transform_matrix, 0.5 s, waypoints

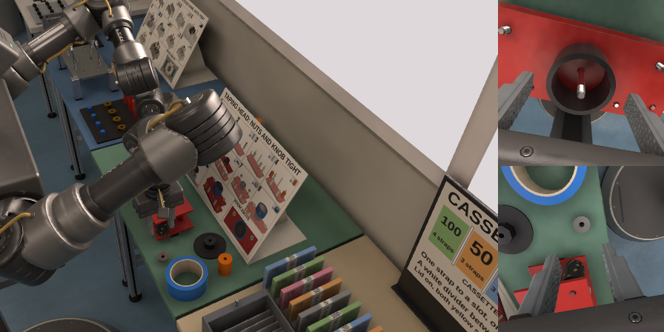R 364 -120 136, 0 0 -100, -100 0 0, 42. L 426 73 151, 0 0 -100, 1 -100 0, 92. Camera 105 -903 1064, 40 63 -66, 87 -49 6
right matrix: 0.005 -1.000 0.003 0.364 -1.000 -0.005 0.002 -0.120 -0.002 -0.003 -1.000 0.136; gripper: 0.042
left matrix: 1.000 0.009 -0.004 0.426 0.009 -1.000 0.000 0.073 -0.004 0.000 -1.000 0.151; gripper: 0.092

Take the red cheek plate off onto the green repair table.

left matrix: 1.000 0.009 -0.003 0.425 0.009 -1.000 0.000 0.073 -0.003 0.000 -1.000 0.115
